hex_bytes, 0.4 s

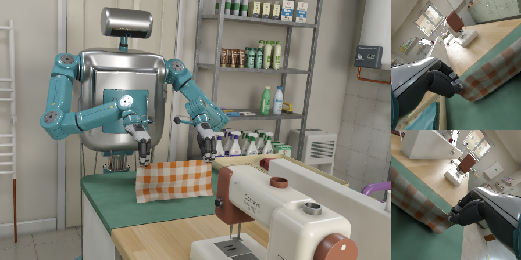R -147 425 1356, 9 98 -18, 43 -20 -88, 0, tips 15 38 125, 22 51 126, 4 50 125. L 73 428 1464, 9 98 -18, -43 20 88, 0, tips 16 -42 122, 20 -56 125, 5 -54 124. Base. Camera 1417, 2 21 98, 100 -7 0

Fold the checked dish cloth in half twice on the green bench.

7F169386B72E8007FDFFF80080080080080080080080080080496386C8D28057FEFEC800800800800800800800800800800800800
